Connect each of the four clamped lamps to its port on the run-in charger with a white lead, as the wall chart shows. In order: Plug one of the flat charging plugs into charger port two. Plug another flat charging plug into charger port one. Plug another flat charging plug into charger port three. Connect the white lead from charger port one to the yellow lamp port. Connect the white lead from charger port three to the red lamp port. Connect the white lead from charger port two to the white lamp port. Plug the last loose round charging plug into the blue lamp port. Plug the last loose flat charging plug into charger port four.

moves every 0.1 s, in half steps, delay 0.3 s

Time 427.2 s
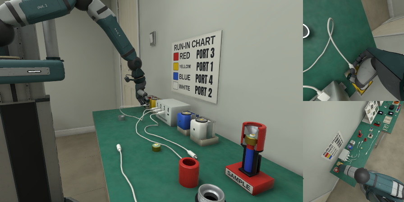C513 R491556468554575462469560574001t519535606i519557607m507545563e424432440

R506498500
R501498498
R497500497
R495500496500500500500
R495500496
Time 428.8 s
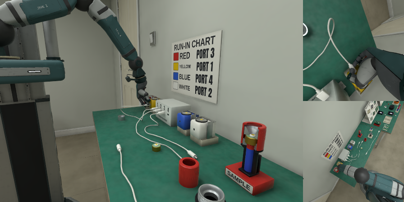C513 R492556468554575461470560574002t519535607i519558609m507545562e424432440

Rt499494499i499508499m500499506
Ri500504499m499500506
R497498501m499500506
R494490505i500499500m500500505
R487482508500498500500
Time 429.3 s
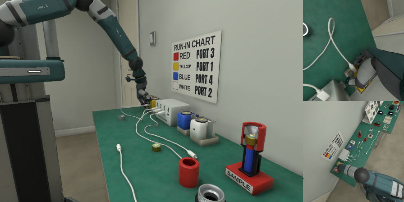C513 R492556468554575461470560574016t518526606i517568607m507544568e424432440

R479474508500496500500m500500502
R470466501500496500500
R461450492
R451442482500498500500
R453446483
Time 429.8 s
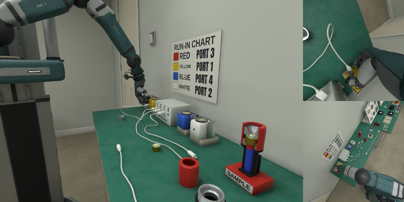C513 R488551470555575463468560573015t518526606i517567607m506544574e421427440

R464458487
R482478492499500502500
R495492496
hold
hold
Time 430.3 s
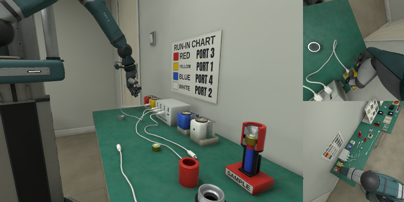C513 R478540467556575464468560573015t518526606i517567607m506544574e413414437

R506490487503510499500t500501500
R513480473508520496500t500503499i501497499m500500499
R518472457511528493500t499502499i500498499m500499500
R523468448513534492500t499500500i500500501
R526470439513536492500t500499501m500500501
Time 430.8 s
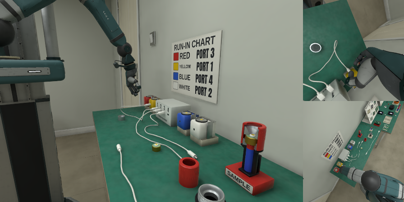C513 R479538464554575461473559576014t518527606i517567607m506544574e413413435

R531474430513538493500i500501501
R535480423513538493500
R539486416511538493500
R542494408511538493500
R544496403511538493500
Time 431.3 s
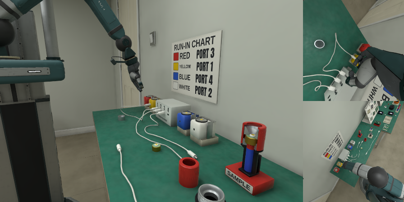C513 R486531448545576454503550587013t517527607i518567608m506543574e412408425

R545500399511538493500
R547502398509536492500
R548502396509536492500
R548502394509538490500
R549500392509538490500
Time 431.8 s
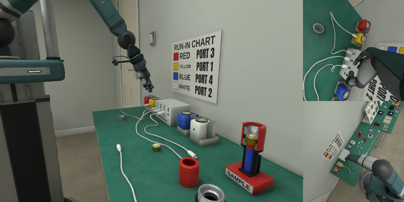C513 R496530424534579448535541584013t517527607i517567608m506543574e416408414

R549502392509538490500
R549500392510538488500
R547500391510536488500
R549496392510536488500
R549498392510534488500
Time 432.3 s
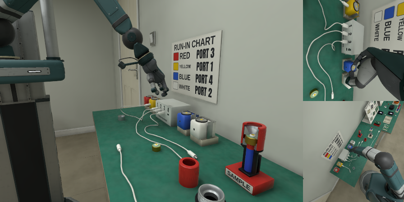C513 R508531397522581446564529571013t517527607i518567608m506543574e421413403

R549500392510534488500
R547510393508532488500
R545532399509530486500
R541558412508526488500
R531584436507520490500
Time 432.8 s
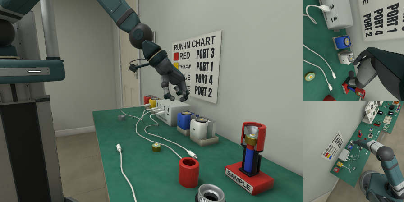C513 R520531370514585449585516550014t517527607i518567608m506543574e426420391

R519596460505514491500
R508590475502508492500
R504570482502506494500
R501540492
R501516498
